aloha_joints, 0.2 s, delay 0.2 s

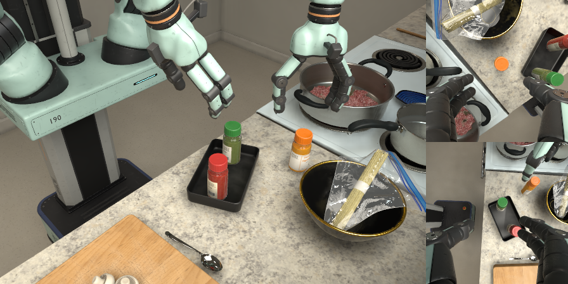R joints -10 31 8 83 -24 77 -2, 621 -49 221, 1 37 -93, 100 -2 0, 91, tips 0 -58 176, 15 56 178, -15 56 178. L joints -11 49 -4 56 -39 89 40, 748 165 159, 7 -7 -100, -57 -82 2, 102, tips 0 67 177, 15 -58 178, -15 -58 178. Torso joints 530. Camera 1070 -474 597, -54 56 -63, 72 69 1
[-0.198, 0.847, -0.076, 0.975, -0.689, 1.551, 0.706, 0.67, 0.000, 0.067, 0.177, 0.015, -0.058, 0.178, -0.015, -0.058, 0.178, -0.181, 0.544, 0.138, 1.448, -0.425, 1.337, -0.039, 0.60, 0.000, -0.058, 0.176, 0.015, 0.056, 0.178, -0.015, 0.056, 0.178, 0.530]

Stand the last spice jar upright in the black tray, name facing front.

[-0.198, 0.909, -0.032, 0.940, -0.685, 1.483, 0.597, 0.53, 0.000, 0.053, 0.177, 0.015, -0.049, 0.178, -0.015, -0.049, 0.178, -0.142, 0.356, 0.071, 1.603, -0.561, 1.426, -0.124, 0.60, 0.000, -0.058, 0.176, 0.015, 0.056, 0.178, -0.015, 0.056, 0.178, 0.530]
